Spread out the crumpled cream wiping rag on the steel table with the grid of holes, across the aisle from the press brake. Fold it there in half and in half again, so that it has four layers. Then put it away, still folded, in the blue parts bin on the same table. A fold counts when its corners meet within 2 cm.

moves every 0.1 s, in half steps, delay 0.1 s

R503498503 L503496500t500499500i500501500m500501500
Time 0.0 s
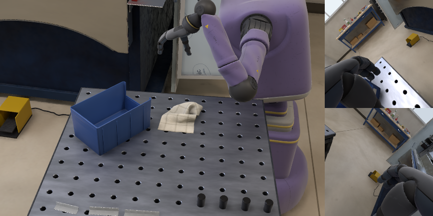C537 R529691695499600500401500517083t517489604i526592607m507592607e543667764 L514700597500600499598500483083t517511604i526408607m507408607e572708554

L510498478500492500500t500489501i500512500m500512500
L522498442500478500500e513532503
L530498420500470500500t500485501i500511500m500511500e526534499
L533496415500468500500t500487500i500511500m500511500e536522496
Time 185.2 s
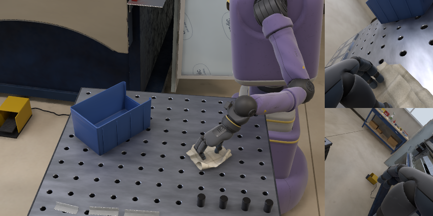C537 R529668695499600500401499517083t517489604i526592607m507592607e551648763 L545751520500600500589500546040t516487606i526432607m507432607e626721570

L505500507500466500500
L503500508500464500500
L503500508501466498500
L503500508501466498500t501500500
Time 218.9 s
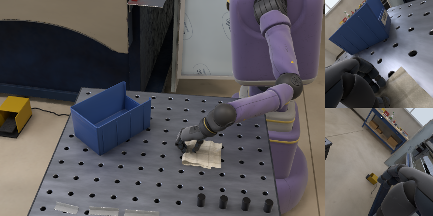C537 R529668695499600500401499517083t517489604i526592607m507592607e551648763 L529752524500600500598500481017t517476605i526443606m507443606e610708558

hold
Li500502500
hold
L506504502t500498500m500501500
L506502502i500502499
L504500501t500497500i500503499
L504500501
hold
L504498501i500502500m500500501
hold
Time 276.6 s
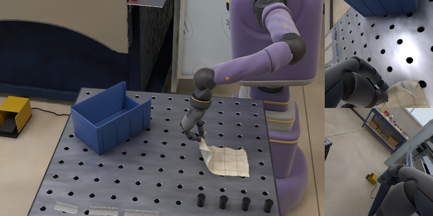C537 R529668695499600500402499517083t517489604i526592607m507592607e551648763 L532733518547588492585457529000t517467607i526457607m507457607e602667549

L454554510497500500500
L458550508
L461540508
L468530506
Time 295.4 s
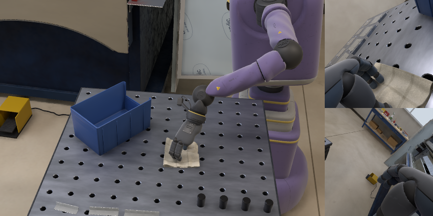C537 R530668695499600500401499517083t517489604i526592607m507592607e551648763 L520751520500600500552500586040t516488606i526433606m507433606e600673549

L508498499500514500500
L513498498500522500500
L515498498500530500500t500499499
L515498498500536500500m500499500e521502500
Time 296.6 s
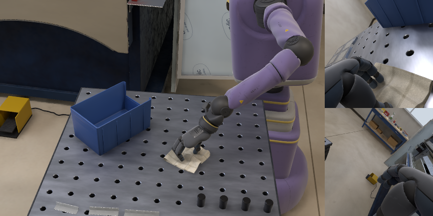C537 R529668695499600500402499517083t517489604i526592607m507592607e551648763 L526751518500600500592500539040t517487605i526432606m507432606e609669549

L513498498499536502500
L514498499499536502500
L514498499500536500500
L514498499500536500500
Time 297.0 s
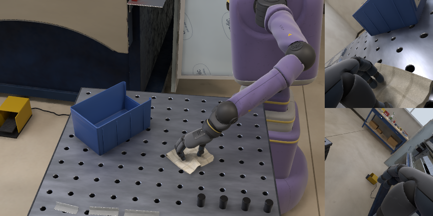C537 R529668695499600500401499517083t517489604i526592607m507592607e551648763 L529751517500600500599500514040t517487606i526432606m507432606e611675549

L514500499499536502500
L514498499499536502500
L513498498499534502500
L508498499500520500500t499501500
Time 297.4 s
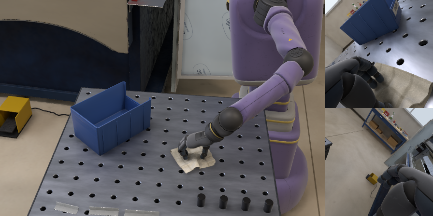C537 R529668695499600500402499517083t517489604i526592607m507592607e551648763 L531751516500600500599500487039t517487606i526432606m507432606e610681550

L506498500500506500500t499502500
hold
hold
L504472501
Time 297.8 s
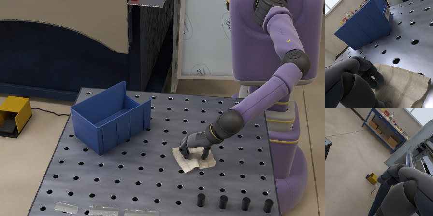C537 R529668695499600500402499517083t517489604i526592607m507592607e551648763 L532750516500600500598500478039t517486606i526432606m507432606e609682550

L506446502t498503500
L509444505499492502500t499501500
L512456508499484502500t500499500
L516468512499474502500t501499500
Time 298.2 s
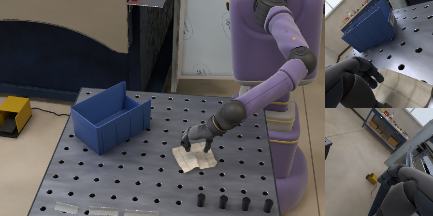C537 R529668695499600500401499517083t517489604i526592607m507592607e551648763 L533742517500600500598500482041t516488606i526432606m507432606e613679550

L520474517497468503500
L522478517496466505500
L522480517497466503500
L521480516499464504500
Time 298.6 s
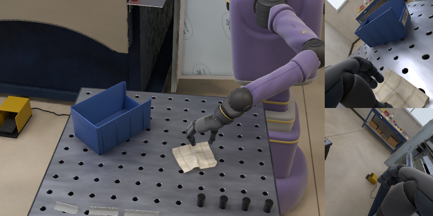C537 R529668695499600500402499517083t517489604i526592607m507592607e551648763 L537737520498600497600503506040t517488606i526432606m507432606e623673552

L521480516499464504500e522450511
L520480517497466503500e516448512
L520482520497468503500e512458511
L521482519499468504500e519476512
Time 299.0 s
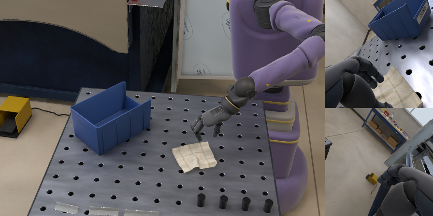C537 R529668695499600500402499517083t517489604i526592607m507592607e551648763 L541733523496600494595506531040t517488606i526432606m507432606e629662554

L522482517499466504500e529502512
L521482519499464504500
L520482517499464504500
L521482516497466503500
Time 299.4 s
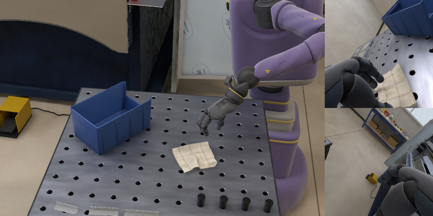C537 R529668695499600500402499517083t517489604i526592607m507592607e551648763 L545730527494599491584509554040t517488606i526432606m507432606e635660557

L522482517497466503500
L521482519497466503500
L521482519497466503500
L520482517497466503500e507518501
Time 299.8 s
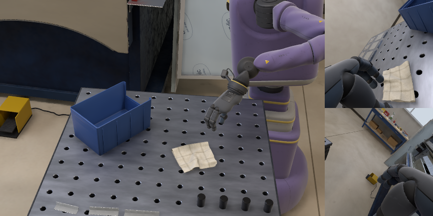C537 R529668695499600500402499517083t517489604i526592607m507592607e551648763 L549726530494599487567513573040t517488606i526432606m507432606e641665559

L521480516497466503500e503516500
L522480517497466503500e497510497
L521482519497466503500e494508495
L520482517497466503500
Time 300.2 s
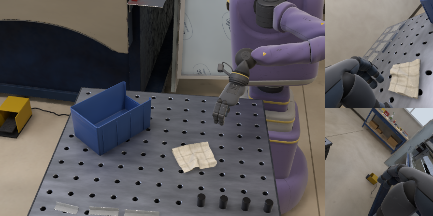C537 R529668695499600500401499517083t517489604i526592607m507592607e551648763 L553722533495599484545517588040t517488606i526432606m507432606e642668560

L520482517497466503500
L521480519497466503500
L520482517499468502500
L514488512499480502500
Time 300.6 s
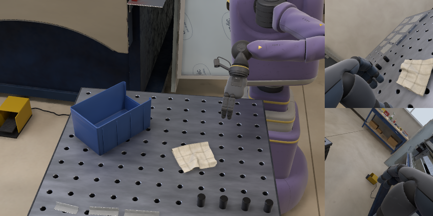C537 R529668695499600500402499517083t517489604i526592607m507592607e551648763 L557719537496598481520520596040t517488606i526432606m507432606e640669558

L506494505500492500500
hold
hold
L471518490503488500500t500495500i500505500m500505500
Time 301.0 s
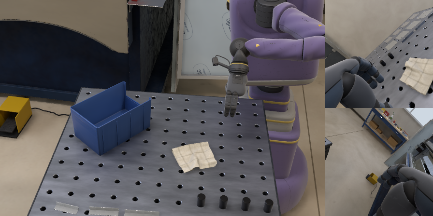C537 R529668695499600500402499517083t517489604i526592607m507592607e551648763 L558718538497598480514520597040t517488606i526432606m507432606e638669558

L439540481506476500500t500498500i500501500m500501500
L426550478506474500500t500495500i500503500m500502500
L429548478506472500500t500496500i500505500m500505500
L432546477507472501500t500496500i500505500m500505500
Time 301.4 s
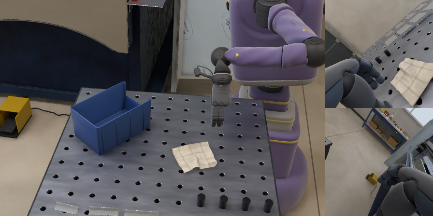C537 R529668695499600500401499517083t517489604i526592607m507592607e551648763 L545727534500599484498516599034t517484606i526435607m507435607e622671551

L433546479507474501500t500496500i500505500m500505500
L441546482504476501500t500496500i500504500m500504500
L451546486504480501500t500498500i500501500m500501500
L473546492502488501500t500495499i500504499m500502500
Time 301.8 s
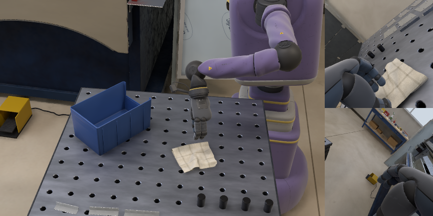C537 R529668695499600500402499517083t517489604i526592607m507592607e551648763 L531739529503599489479511597023t517479606i526441606m507441606e600674549

L491542498t500498500i500501500m500501500
L500524500t500496499i500504499m500502500
L503506500t500499500i500501500
Lt500501500i500499500m500499500
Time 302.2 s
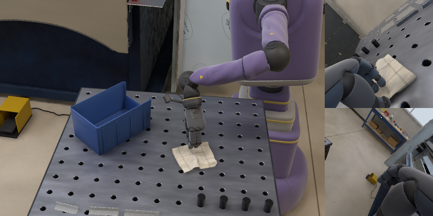C537 R529668695499600500402499517083t517489604i526592607m507592607e551648763 L528746528503599490475510596018t517476605i526443606m507443606e592675549

L503496503i500499500m500499500
L502498501
L499506504
L498516506500498500500
L499518504
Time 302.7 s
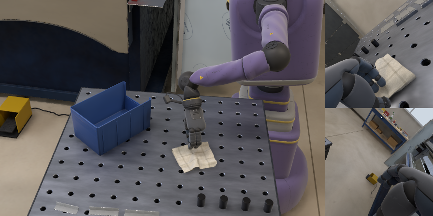C537 R529668695499600500402499517083t517489604i526592607m507592607e551648763 L528747528503599490475510596020t517477605i526442606m507442606e591675549

L500514503
L500506503502500501500
hold
hold
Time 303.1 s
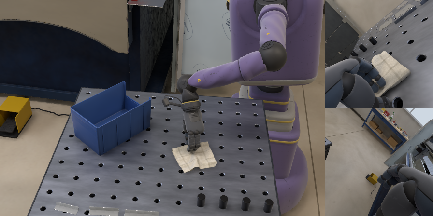C537 R530668695499600500402499517083t517489604i526592607m507592607e551648763 L528750529502600491474510596018t517476605i526442606m507442606e589675550

L503502500t500497500i500504500m500504500
L503500500
Li500504500m500504500
Lt500497500i500504500m500504500
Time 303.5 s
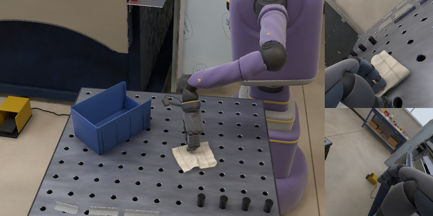C537 R529668695499600500402499517083t517489604i526592607m507592607e551648763 L527750529502600491475509596014t516475605i526446606m507446606e589675550

Lt500497500i500504500m500504500
Lt500496500i500504500m500504500
L503498500t500501500i500504500m500504500
Li500504500m500504500
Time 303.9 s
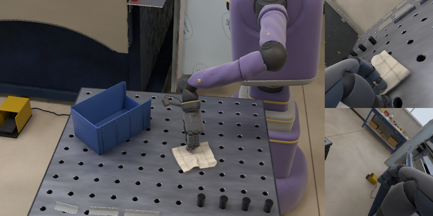C537 R529668695499600500402499517083t517489604i526592607m507592607e551648763 L527750529502600491475509596007t516473605i526450606m507450606e589675550

Li500504500m500504500
Li500504500m500504500
Li500505500m500505500
L503498503i500505500m500505500
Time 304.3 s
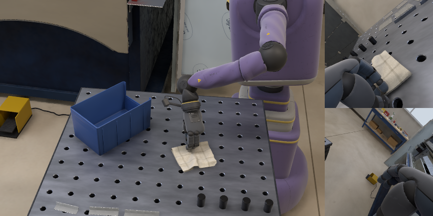C537 R529668695499600500401499517083t517489604i526592607m507592607e551648763 L527750529502600491474509596004t516474605i526455606m507455606e589675550

Lt500499500i500500499m500499500
Lt501495499i500502498m500500499
L503488500t501493499i500503498m500501499
L504468495i500503499
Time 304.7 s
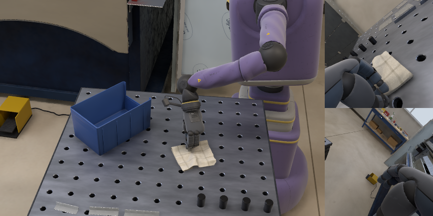C537 R529668695499600500402499517083t517489604i526592607m507592607e551648763 L528750529502600491475509596000t517472605i526458605m507458605e589675550

L505452494t500497499
L505446494e520500496
L504442493503504500500t500497499m500501500e522502496
L504436493504510501500e530502497
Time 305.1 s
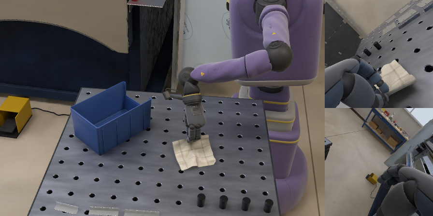C537 R529668695499600500402499517083t517489604i526592607m507592607e551648763 L528741527502600491475509596000t517471605i526458606m507458606e593674549

L505432491506514502500e534500498
L505428491509518502500
L505426491510520501500
L504424493509520502500
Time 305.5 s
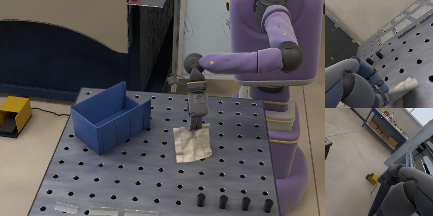C537 R530668695499600500402499517083t517489604i526592607m507592607e551648763 L529726525501600496486504599000t517471605i526458606m507458606e601674549

L504442493506514502500
L504470498503506500500
hold
Lt500497500
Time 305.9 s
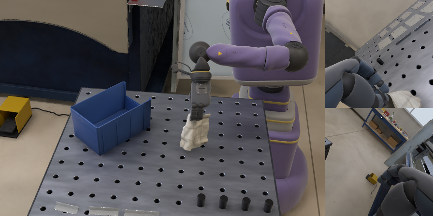C537 R529668695499600500401499517083t517489604i526592607m507592607e551648763 L529716524500600500494500600000t517471605i526458606m507458606e605674549

hold
hold
Lt500496499i500503499
Lm500502500
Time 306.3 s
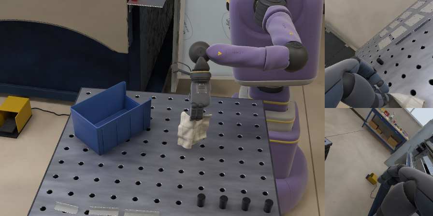C537 R529668695499600500401499517083t517489604i526592607m507592607e551648763 L529717524500600500494500600000t517471605i526458606m507458606e605674549

L503496505
L515498529506498500500
L528498559514498499500
L535496576518496497500e518510500
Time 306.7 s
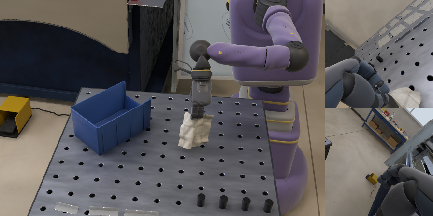C537 R529668695499600500402499517083t517489604i526592607m507592607e551648763 L531717528501600503493497600000t517471605i526459606m507459606e606674549

L535498576517496496500e511512502
L533502566517496496500e513502501
L527506551520496496500e513492501
L517512520524498497500
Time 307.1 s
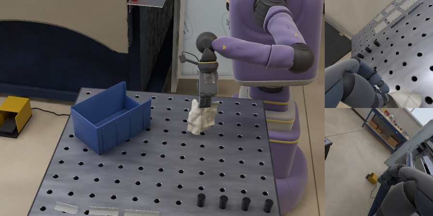C537 R529667695499600500402499517083t517489604i526592607m507592607e551648763 L537717544502599516490484598000t517471605i526459606m507459606e610676549

L506526487525500496500
L498528460524500497500
L494526449520500499500
L494520444517500499500
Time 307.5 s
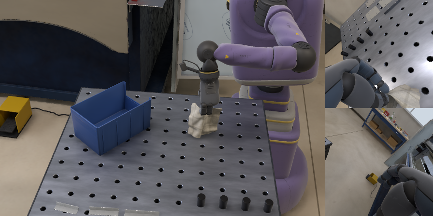C537 R529668695499600500402499517083t517489604i526592607m507592607e551648763 L538723540505594534489467594000t517471605i526459606m507459606e612675549

L493516441513500498500
L493520441508500499500
L492526445504500501500
L495532448
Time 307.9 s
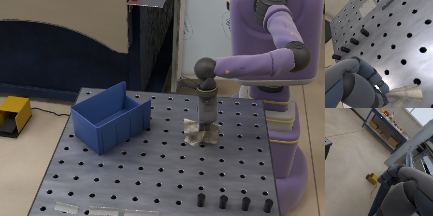C537 R529668695499600500402499517083t517489604i526592607m507592607e551648763 L536728527506590543488458590000t517471605i526459606m507459606e607674549

L494538452
L494542452
L496542454
L496538456
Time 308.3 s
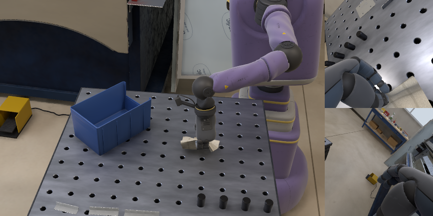C537 R529668695499600500401499517083t517489604i526592607m507592607e551648763 L535738516506590543488458590000t517471605i526459606m507459606e601674549

L496536459
L496536462
L495532466
L499516480
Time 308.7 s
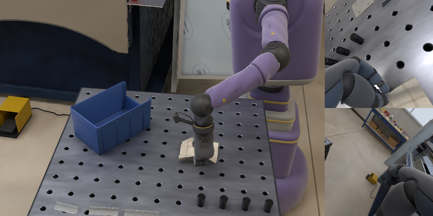C537 R529668695499600500402499517083t517489604i526592607m507592607e551648763 L534747507507590543488458590000t517471605i526459606m507459606e592675549

L502502494
hold
hold
hold
hold
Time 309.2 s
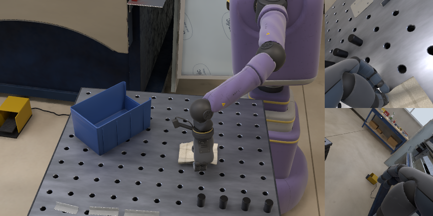C537 R529668695499600500402499517083t517489604i526592607m507592607e551648763 L533749505507590543488458590000t517471605i526459606m507459606e588675550

Li500502499m500501500
Lt500501500i500495500m500494501
Lt500507500i500485500m500487500
Lt500510500i500481500m500484500
hold
Lm500492500
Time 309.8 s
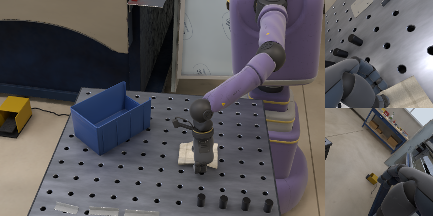C537 R529668695499600500402499517083t517489604i526592607m507592607e551648763 L533749505507590543488458590014t517476605i526447607m507447607e588675550

hold
hold
hold
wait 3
L503486500
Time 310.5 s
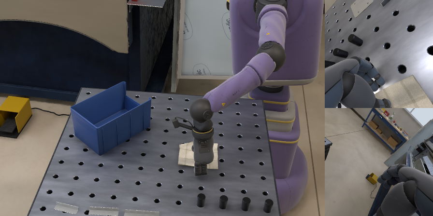C537 R529668695499600500402499517083t517489604i526592607m507592607e551648763 L533748505507590543488458590027t517481605i526439607m507439607e588675550

L501462496
L501446493499502502500
L508450494499508502500
L513458498499518504500e524502497
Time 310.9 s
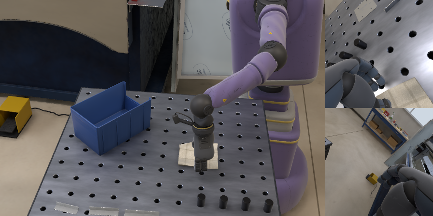C537 R529668695499600500402499517083t517489604i526592607m507592607e551648763 L533742504506590542489458590027t517481605i526439607m507439607e590674550

L517468499498526506500e535506494
L520476502495532506500e538506496
L521480503495534506500e540504498
L521480503498534506500
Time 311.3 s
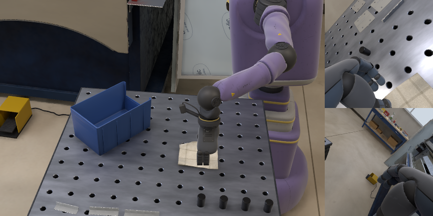C537 R529668695499600500402499517083t517489604i526592607m507592607e551648763 L536735503511591539507460592027t517481605i526439607m507439607e598675549

L521478503498532506500
L521478503496532507500
L523480501496532507500
L523480501496532507500
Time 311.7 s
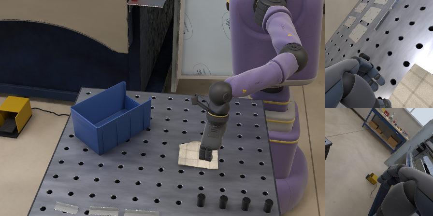C537 R529668695499600500401499517083t517489604i526592607m507592607e551648763 L541732503516593533531463588027t517481605i526439607m507439607e607676549

L521478503496534507500
L521480503496534507500
L523480504495532506500
L523480504495532506500
